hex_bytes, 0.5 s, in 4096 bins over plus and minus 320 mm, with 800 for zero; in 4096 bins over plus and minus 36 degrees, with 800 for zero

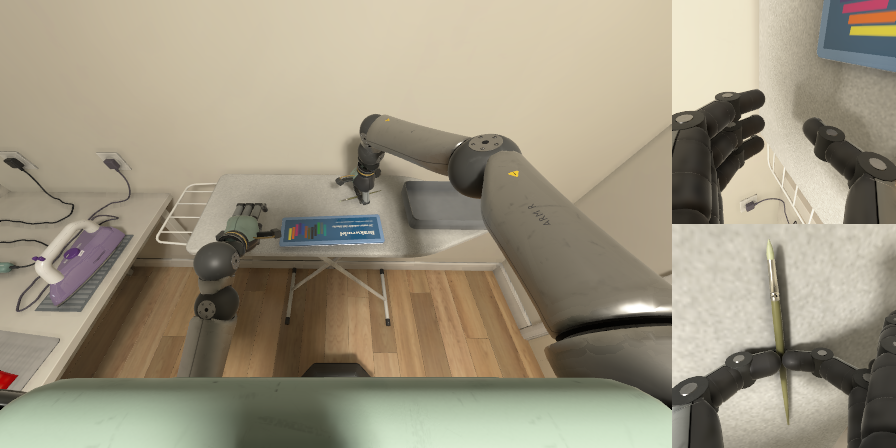R 84 601 600, -7 98 21, -35 -22 91, 0, tips 0 -12 129, 23 87 141, 0 6 131, -23 83 143. L -225 497 406, 0 50 86, 0 86 -50, 32, tips 0 25 145, 23 -24 146, 0 -24 146, -23 -24 147. Base. Head 0 52. Camera 1486, 0 79 61, 100 0 0

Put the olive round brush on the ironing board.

7F37F77FA800800800FFF80080080080080080080080080080080080080A7FF801800800800C02800800800800800800800800800800800800800800800800800
